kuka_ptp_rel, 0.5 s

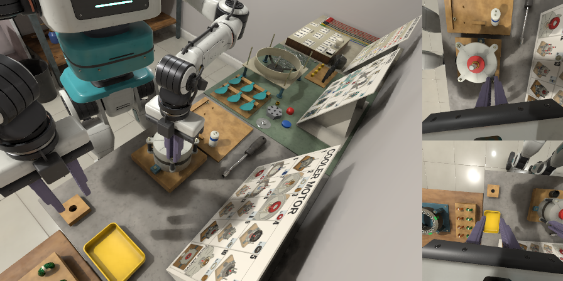R joints 103 47 -96 84 98 -94 30, 522 -287 200, 0 0 -100, -13 99 0, 39. L joints 88 1 -88 67 88 -91 -2, 500 -41 122, 0 0 -100, 92 38 0, 9. Torso joints 367. Base. Camera 815 -254 654, -43 48 -76, 62 77 13

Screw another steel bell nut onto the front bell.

R: PTP_REL {A1 -0.33, A2 0.07, A3 -0.13, A4 0.21, A5 -0.20, A6 0.40, A7 0.10}
L: PTP_REL {A1 -0.53, A2 -0.45, A3 0.34, A4 -1.34, A5 -0.47, A6 -0.01, A7 -61.32}
L: GRIP(0.0)
SET_torso({t1 3.7})
